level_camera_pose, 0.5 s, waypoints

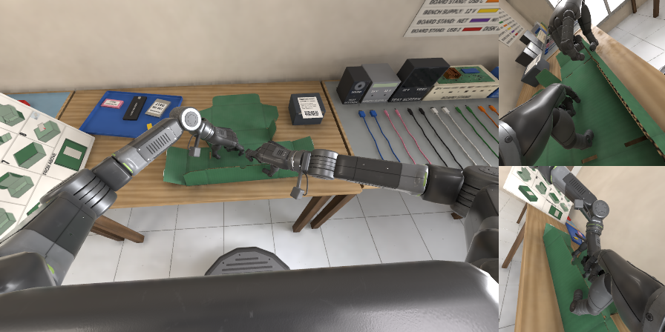R 24 566 348, -40 89 22, -78 -46 43, 26, tips 18 19 106, 16 75 108, 6 44 74, -10 40 66, -21 39 60. L -75 612 418, 1 100 2, -99 1 -15, 42, tips 15 -10 119, 13 -89 121, 6 -43 74, -10 -40 66, -21 -39 59. Base. Head -3 58. Camera 1405, 0 85 52, 100 0 0
R506642337460589522422454543026t500500500i500500500m500500500r500500500l500500500 L481653355501600502401501485042t500500500i500500500m500500500r500500500l500500500 B500500500 E500500

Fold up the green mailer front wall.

R507641337461589522421455543025t497502499 L481657353498600500401498484043t498498500i503498501m500500501l501500500
